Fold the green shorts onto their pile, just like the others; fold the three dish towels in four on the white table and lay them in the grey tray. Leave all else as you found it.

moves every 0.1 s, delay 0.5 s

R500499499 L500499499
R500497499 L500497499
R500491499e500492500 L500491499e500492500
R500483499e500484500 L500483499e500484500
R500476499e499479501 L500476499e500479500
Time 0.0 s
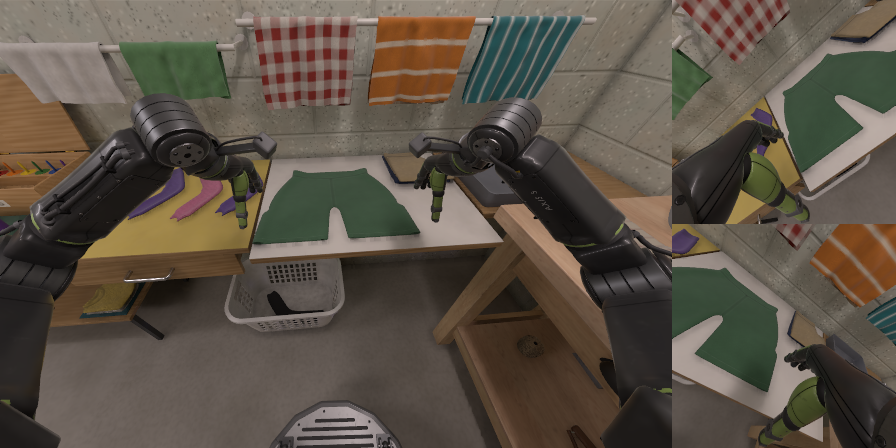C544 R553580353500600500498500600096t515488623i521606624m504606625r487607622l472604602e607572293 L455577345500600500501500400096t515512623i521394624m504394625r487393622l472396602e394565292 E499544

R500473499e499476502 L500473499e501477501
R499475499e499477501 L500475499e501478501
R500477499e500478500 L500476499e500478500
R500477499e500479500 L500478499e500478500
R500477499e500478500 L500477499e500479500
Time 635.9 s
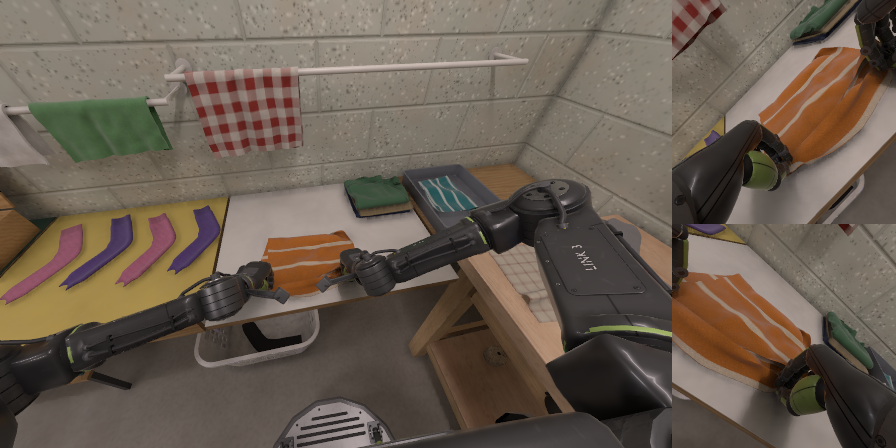C545 R510643339498600508475492597000t515545621i521552624m504556624r487551622l473553610e584560315 L454642329501600508496508400000t515452620i521444625m504447623r488448621l473446610e385590263 E492545

Ri499490496 Lt500504503i500504500m500502501r501500500l500500499
Rt502511495m500495498r500499500l500499500 Lt501499500i500504499m500502499r500497500
Lt501490496i500507497m501504498r500497500
Lt502483493i499511496m501506497
Lt502482492i499511495
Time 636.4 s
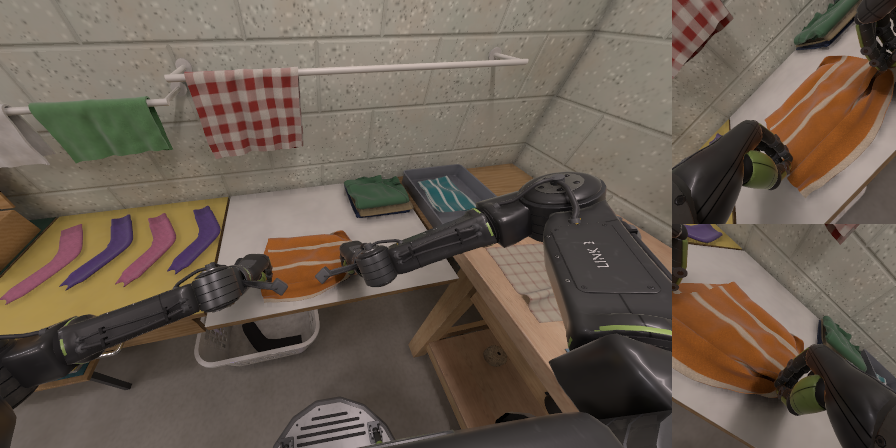C545 R510639340499600508475492597000t515546622i521553625m504556625r487550622l473552610e585557315 L454639329501600508496508400000t515454623i521444626m504448625r487451622l472448610e385588264 E492545

Li499511496
hold
hold
hold
Rm501496498
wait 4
R501499499
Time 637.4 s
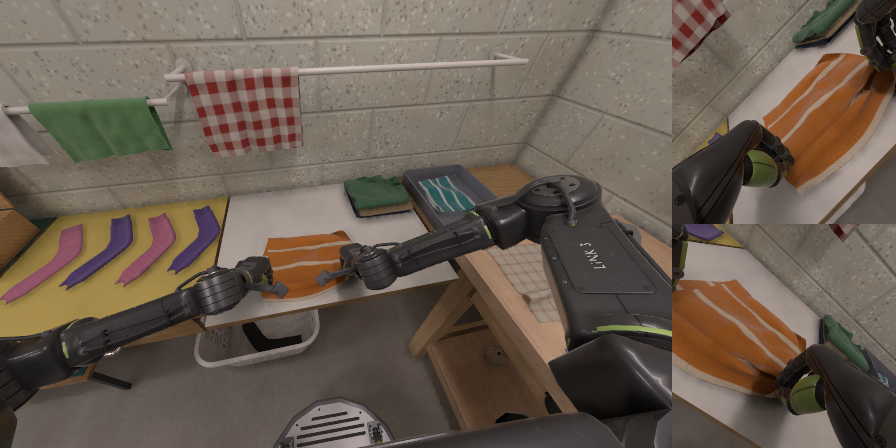C545 R509639340498600508475492597000t515546622i522553625m503555625r487549622l473552610e585558315 L454639330501600508496508400000t515454623i522447626m504450625r488449622l472447609e385589264 E492545

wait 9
L501499498499499500500t502486494i499510496m500504498r500499500
L503499496498498500500t502496497i499502498m500497499r500494501l499494501
L504498496498498500500t501512501i500489501m500487500r500490500l499489501
L504499496498498501500t500520502i500487501m500483501r500487500l499485500
L503500497497498501500t500520502i500489500m500485501r500491499l501488500
L503502497497498500500i499493499r500491500l501492500
L502504498498498500500
L501505499498498500500
L501503499
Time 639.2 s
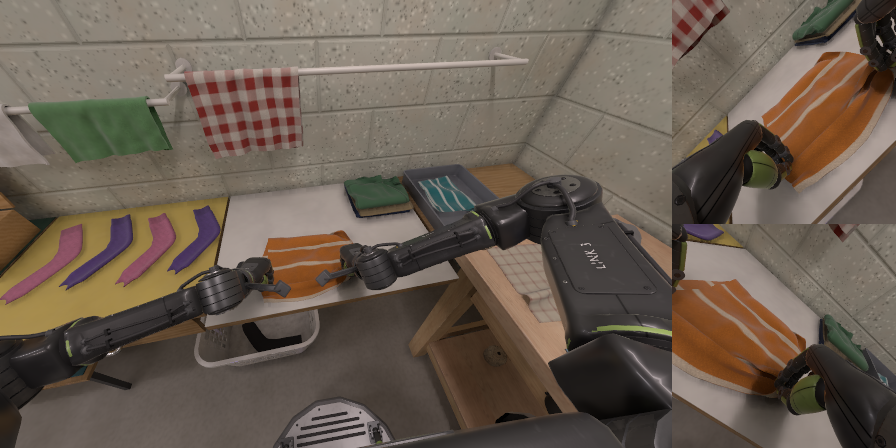C545 R510639340498600508476492597000t515546622i522553625m504555625r487549622l473552610e585558315 L455639329501600506498506400000t515455622i521444625m504446624r488444622l472441610e386590265 E492545

L500500499500500500500
L500499499
hold
hold
L501501499
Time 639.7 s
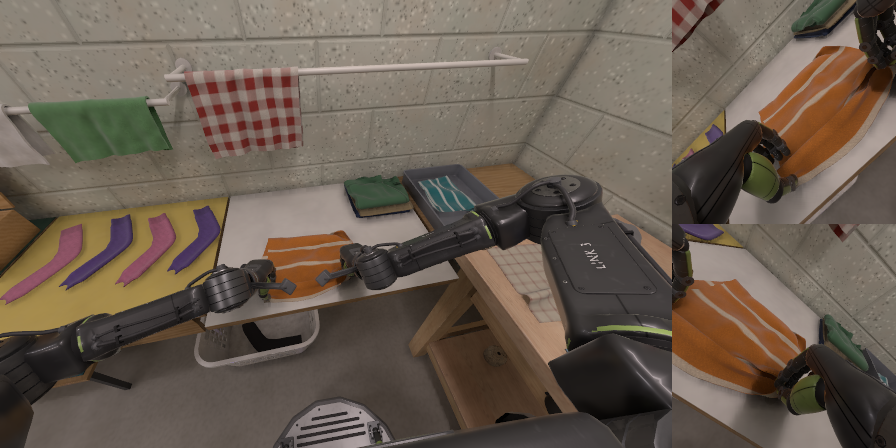C545 R510639340498600508476492597000t515546622i522553625m504555625r487549622l473552610e585558315 L456641327500600501502501400029t515475624i521431625m504431625r488431622l472429610e388591266 E492545

L501504499
L500506499
L500506499
L500505499
L500504499
L500504499
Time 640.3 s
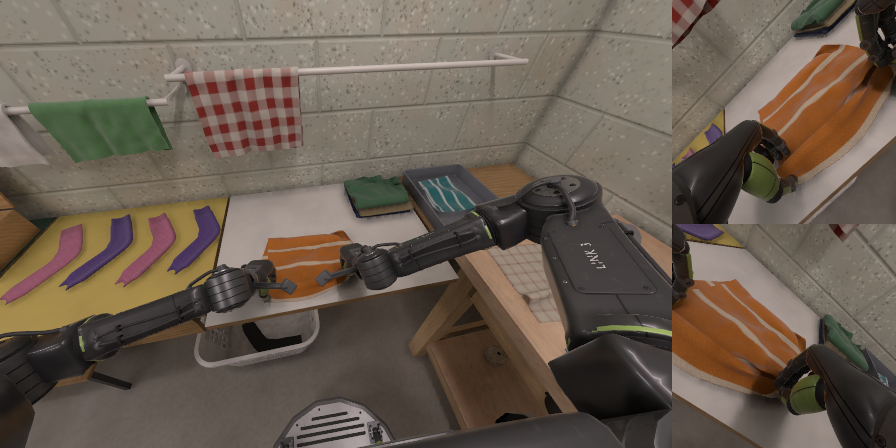C545 R510639340498600508475492597000t515546622i522553625m504555625r487549622l473552610e585558315 L456641327500600501502501400029t515475624i521431625m504431625r488431622l472429610e388591266 E492545

hold
L500503499
L500502499
hold
hold
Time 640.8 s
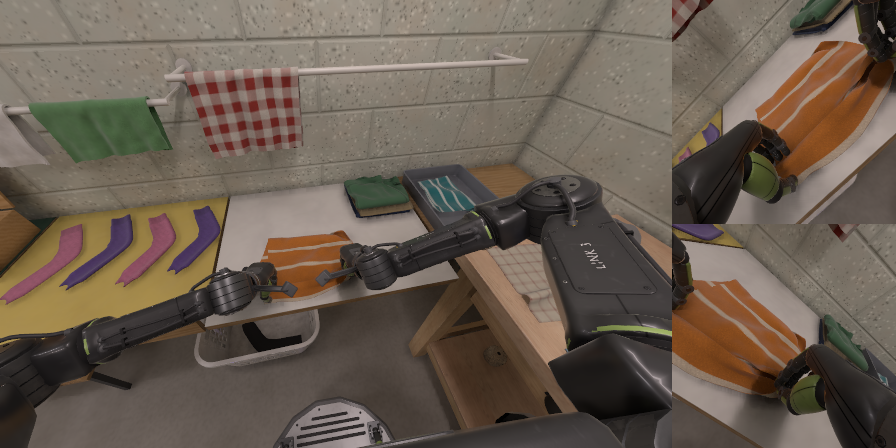C545 R510639340498600508476492597000t515546622i522553625m504555625r487549622l473552610e585558315 L456644328500600501502501400030t515475624i521431625m504431625r488431622l472429610e388592266 E492545

hold
Lt501497500i500502500m500502500r500502500l500502500
L499502499499500500500t501494499r500505500l500506500
L499502500498500500500t502486497i500506499m500503499r500505500
Lt502480494i500510497m500505498r500504500
L500501499499500500500r500503500l500502499
R500499499 L500501499t501490497i500507498m500504499r500503500l500502499
Lt500496499l500502500
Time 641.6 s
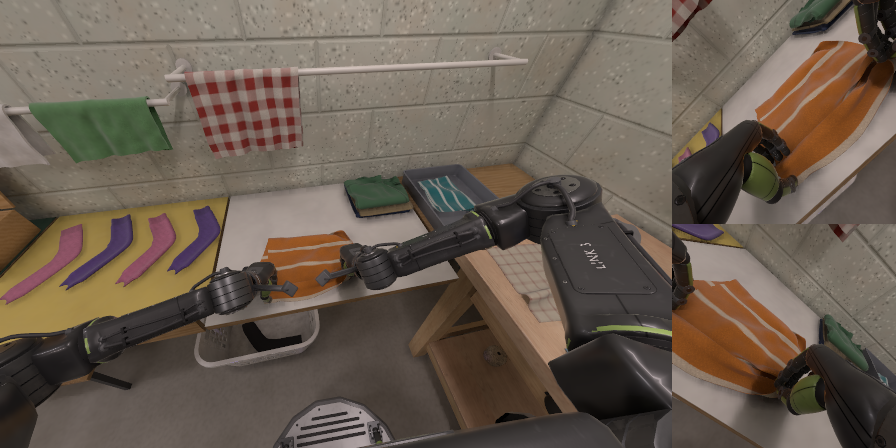C545 R510639340498600508475492597000t515546622i522553625m504555625r487549622l473552610e585558315 L457644328500600501502501400029t514476624i521431625m504431625r488431622l472429610e388592266 E492545

L501501499t500497500r500502500l500502500
Lt500496499i500505499m500502500r500502500l500502500
L500502500m500503500l500502500
Lt500495498i500505499r500502500l500502500
Li500505499m500503500
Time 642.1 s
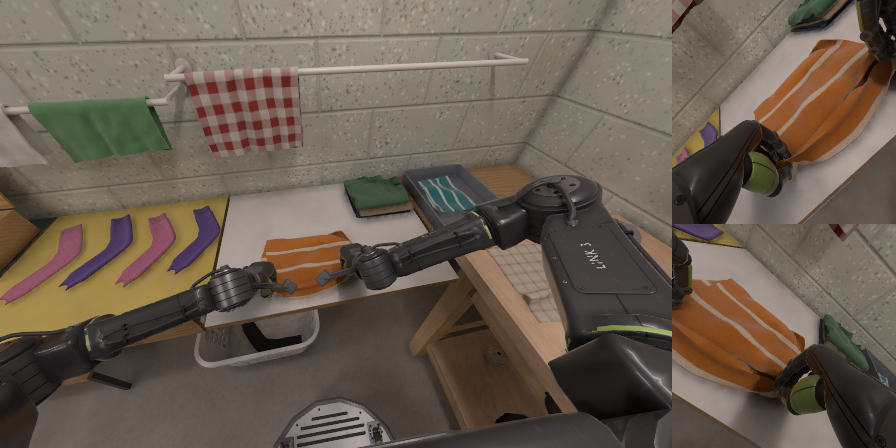C545 R510639340498600508476492597000t515546622i522553625m504555625r487549622l473552610e585558315 L456644328500600499502499400003t517456619i521440623m504437623r488438622l472436609e389592266 E492545

L500502500t500494498i500506499r500502500l500502500
hold
L500502500t500493498m500503500
Lt500492497i499506498r500501500l500501500
L500502500t500491497m500503499r500502500l500501500
Li499507498l500502500
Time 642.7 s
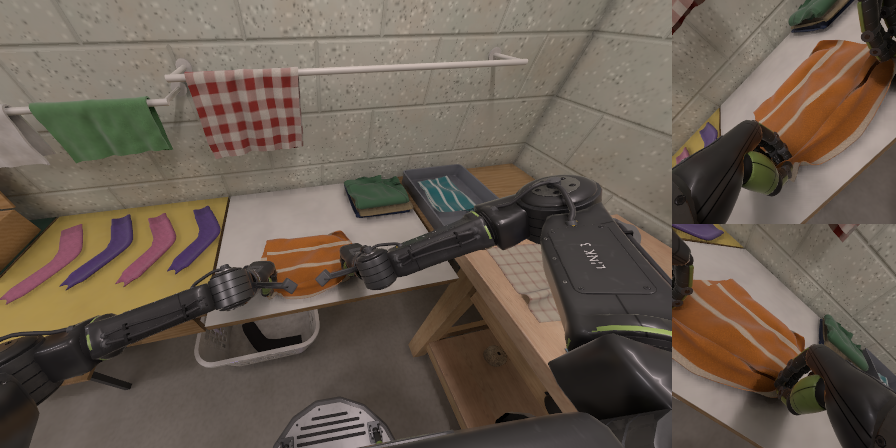C545 R510639340498600508476492597000t515546622i522553625m504555625r487549622l473552610e585558315 L456644329500600499501499400001t517457620i521442624m504440624r488441622l472439609e389592267 E492545

L500501499
Lm500503499
L500502500
Lt500491497r500501500
L500502499i500508498
Lt501490497
Lm501504499l500501500
Li500509497r500501500
Lt500489496m501505499l501502500
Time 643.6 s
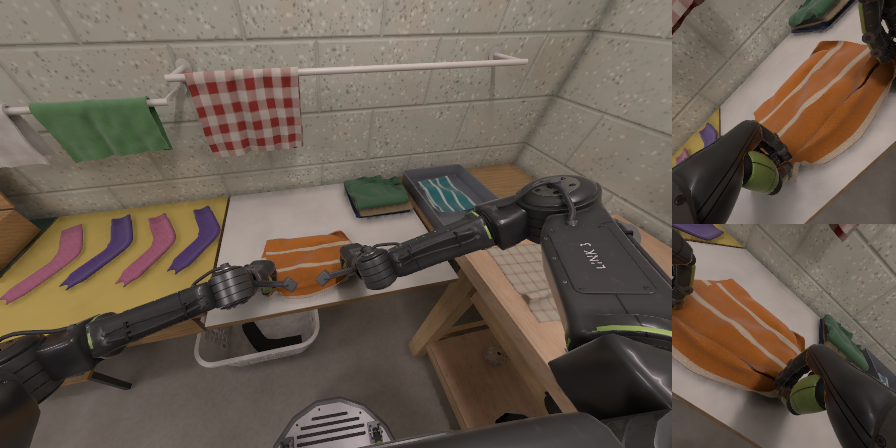C545 R510639340498600508475492597000t515546622i522553625m504555625r487549622l473552610e585558315 L456644329500600499501499400000t516457621i520442624m504442624r488445622l472443609e389592267 E492545

L500502499m500505498r500501500
L500500499r500501500
L500498499i499510496
L500494500t500488495
L500490501
L500488503
L500488504
L500491503
L500495501501500500500
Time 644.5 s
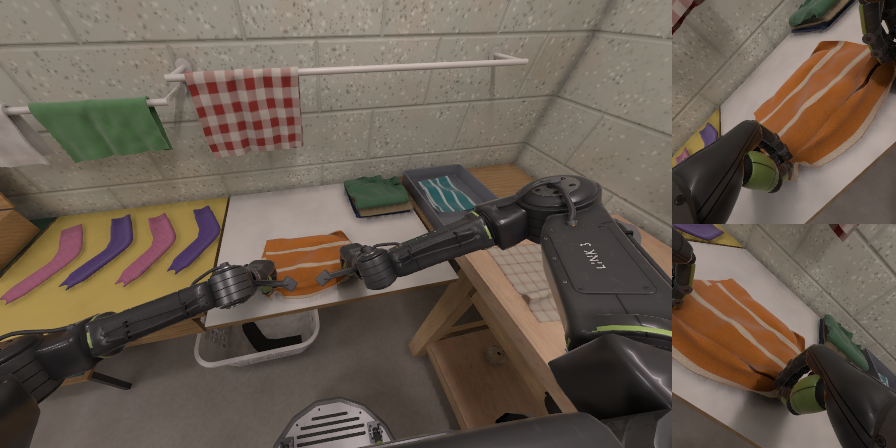C545 R510639340498600508475492597000t515546622i522553625m504555625r487549622l473552610e585558315 L456643329500600499501499400000t517456622i521442625m504442625r488447622l473445609e389592267 E492545

hold
hold
R500491503 L499492504
R499483508499499500500e500485501 L498484509501501500500
R499478511 L498479512
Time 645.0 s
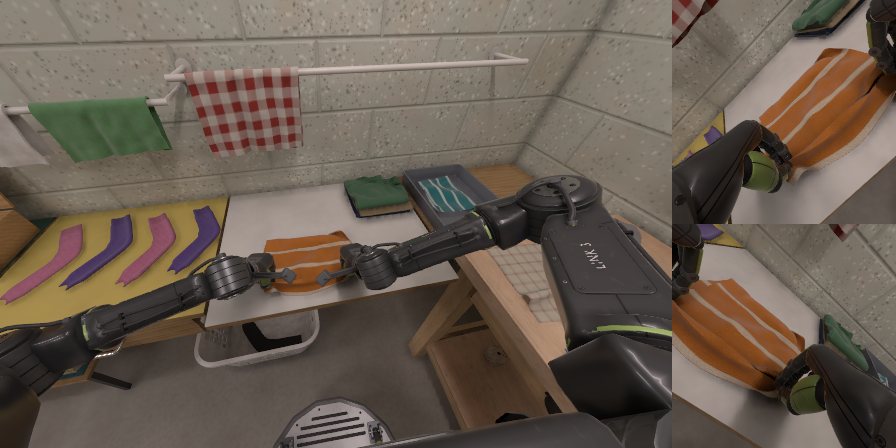C545 R510639340498600508476492597000t515546622i522553625m504555625r487549622l473552610e585558315 L456639331500600499501499400000t517456622i521442625m504443625r488447622l473445609e389590268 E492545

R499477511499499500500 L498478512501501500500
R499475511499499500500 L498475512502501500500e500486508
R499474511499498500500 L498474512502502500500
R500472511 L497473512502502500500
R500471510500499500500 L497472511502501500500
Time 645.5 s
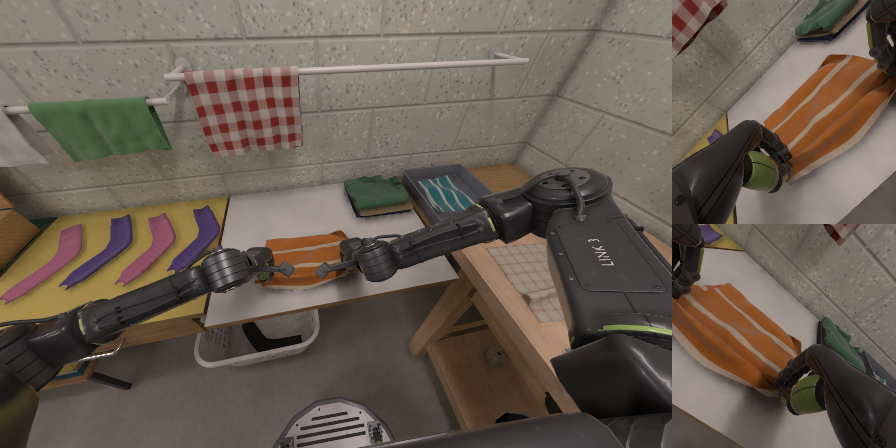C545 R509635342498600507475492597000t515546622i522553625m504555625r487549622l473552610e585555315 L456635333500600500501500400000t517456622i521442625m504443625r488447622l473445609e389589269 E492545

R499468509500499500500e502478496 L498469509502501500500
R499468507499498500500 L499468507502501500500
R500466506500498500500 L499466506502501500500
R500465505 L499465504501501500500
R500465504501499500500 L499465503501502500500
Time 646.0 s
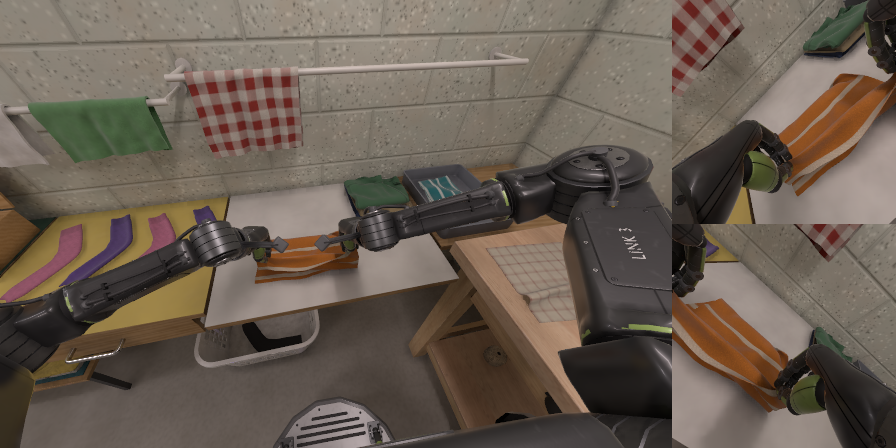C545 R509621349498600506473494596000t515546622i522553625m504555625r487549622l473552610e587546314 L454621341500600503498503400000t517456622i521442625m504443625r488447622l473445609e388583273 E492545

R500463503501498500500e502480493 L499463504e500481507
R500463503501498500500e503479492 L498462503501501500500
R500462503502498500500 L499462502502501500500
R500462502 L499463502
R500462501502499501500 L500462501501501500500
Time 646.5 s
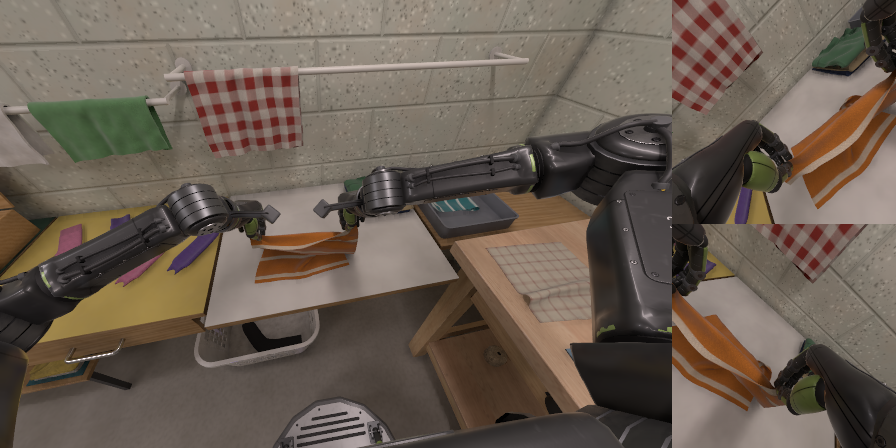C545 R508603352498600505470494595000t515546622i522553625m504555625r487549622l473552610e589536311 L453604345500600506496506400000t516456622i521442625m504443625r488447622l473445609e388576277 E492545

R500463501502499501500 L500462500501501500500
R501463500e501485492 L500462500502500500500
R501463499501500500500e500484492 L500463499502500500500
R501465497502500501500e500487493 L500464497502500500500
R500465496e501488493 L500465496
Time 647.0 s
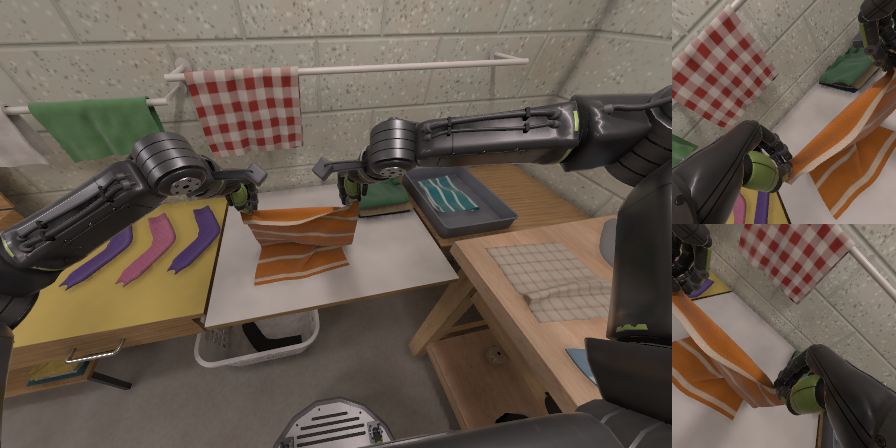C545 R508584354498600508467492594000t515546622i522553625m504555625r487549622l473552610e591526307 L452584347501600508494508401000t516456622i521442625m504443625r488447622l473445609e389566280 E492545

R501466495502500500500e500488493 L500466495502500500500
R501467494502500500500e500489493 L500467493
R502469493e501490492 L501468492502500500500
R502470491501500501500e501490492 L502470492
R501471491502500501500 L501472491502500500500
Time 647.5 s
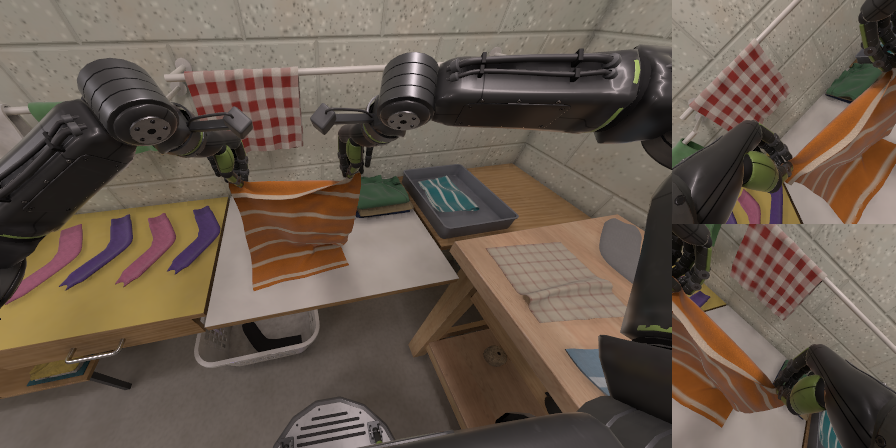C545 R508565355496599511466488593000t515546622i522553625m504555625r487549622l473552610e592519302 L452565347501599512493512401000t516456622i521442625m504443625r488447622l473445609e391557284 E492545

R501473492 L501473491
R501475491502500500500 L501474491501500500500
R502477491 L501477491501500500500e500480496
R502480492 L501480492502500500500e497478492
R501488495 L500487494
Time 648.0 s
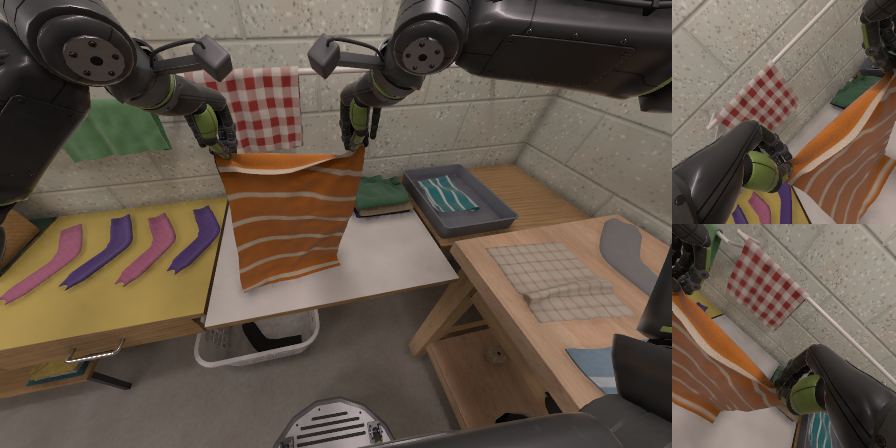C545 R509548351495599514467485593000t515546622i522553625m504555625r487549622l473552610e592512298 L453548344501599514493514401000t516456622i521442625m504443625r488447622l473445609e393548286 E492545

R500495497501500500500 L500495497
hold
hold
hold
hold
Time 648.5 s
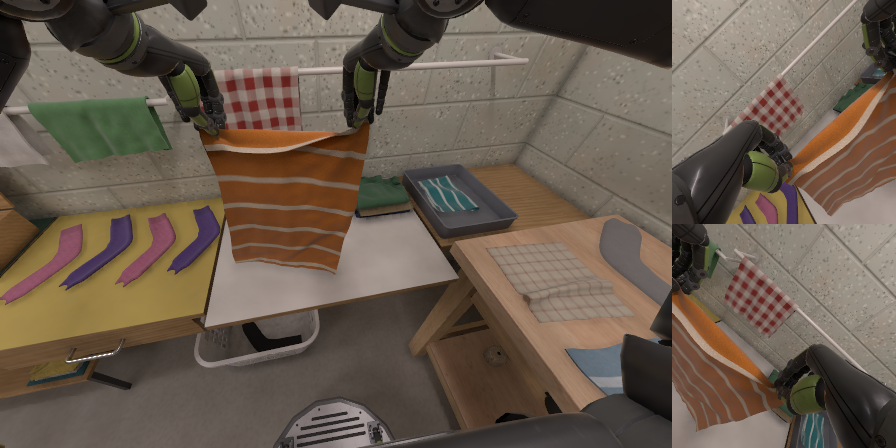C545 R510536348495599516467483593000t515546622i522553625m504555625r487549622l473552610e592508295 L453536340501598517493517402000t516456622i521442625m504443625r488447622l473445609e393538284 E492545

hold
hold
L501499498
hold
hold
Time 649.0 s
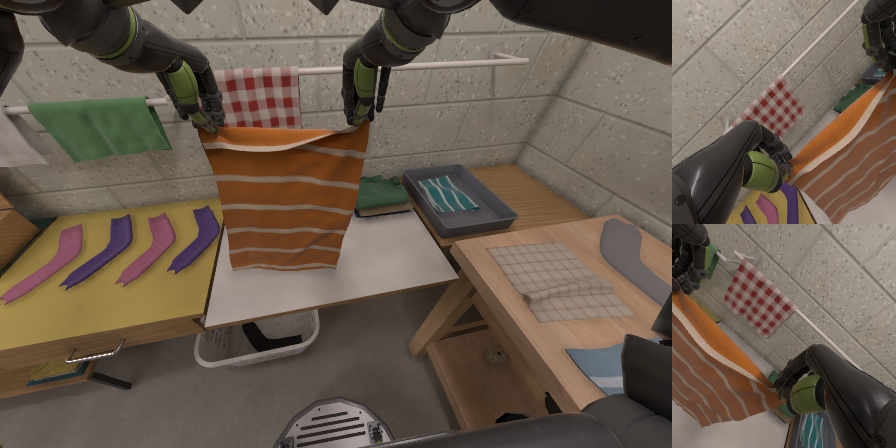C545 R510536348495598517467483593000t515546622i522553625m504555625r487549622l473552610e593508294 L453536340501598517493517402000t516456622i521442625m504443625r488447622l473445609e393537284 E492545

hold
hold
hold
hold
hold
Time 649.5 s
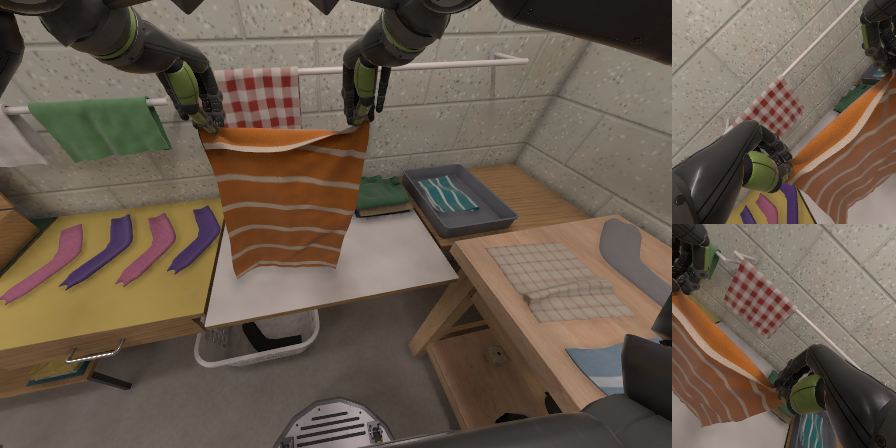C545 R510536348495598517467483593000t515546622i522553625m504555625r487549622l473552610e593508294 L453536340501598517493517402000t516456622i521442625m504443625r488447622l473445609e393537284 E492545

hold
hold
hold
hold
hold
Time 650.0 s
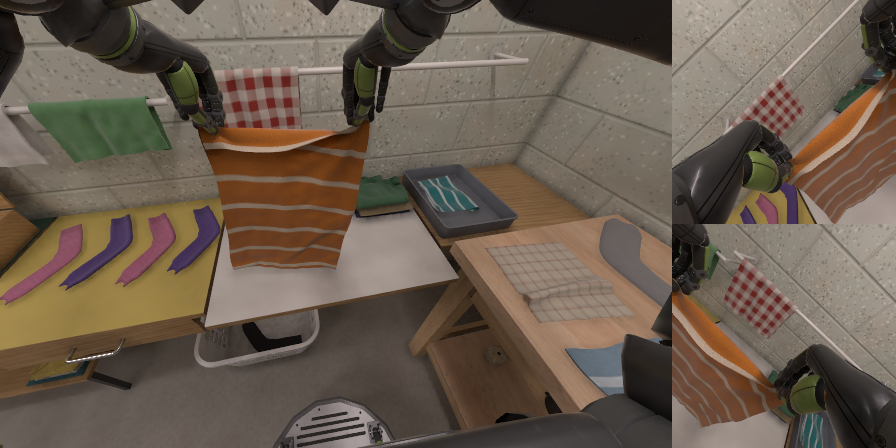C545 R510536348495598517467483593000t515546622i522553625m504555625r487549622l473552610e593508294 L453536340501598517493517402000t516456622i521442625m504443625r488447622l473445609e393537284 E492545

hold
hold
hold
hold
hold
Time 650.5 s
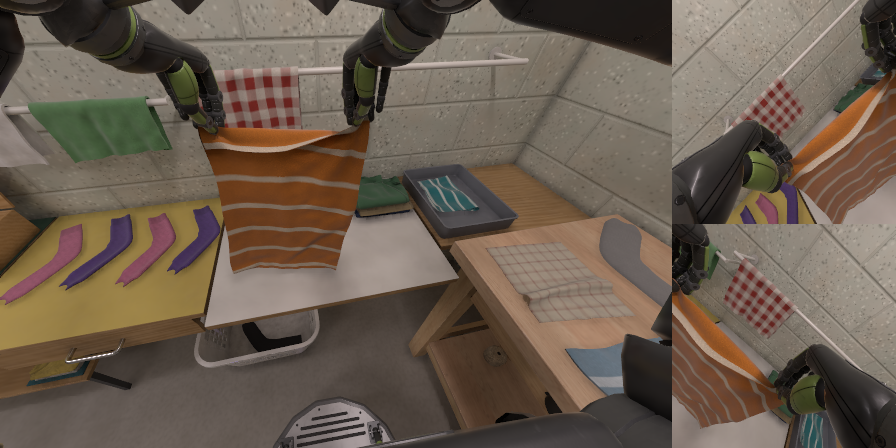C545 R510536348495598517467483593000t515546622i522553625m504555625r487549622l473552610e593508294 L453536340501598517493517402000t516456622i521442625m504443625r488447622l473445609e393537284 E492545

hold
hold
hold
hold
R500498499 L500500499
L500502499
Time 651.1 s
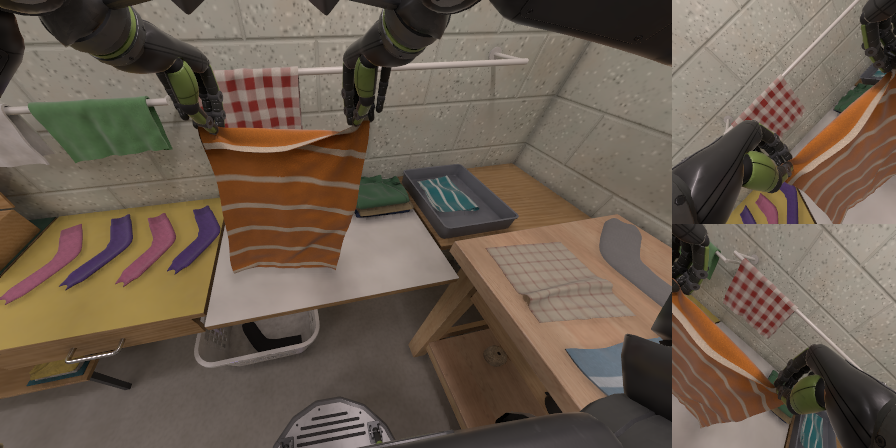C545 R510536348495598517467483593000t515546622i522553625m504555625r487549622l473552610e593508294 L453536340501598517493517402000t516456622i521442625m504443625r488447622l473445609e393537284 E492545

R500497499 L500504499
R500497499500499501500 L500505499
R500497498 L500506499
L501505499
R500497499 L501505499500501500500
R500497499 L501505499
L500504498
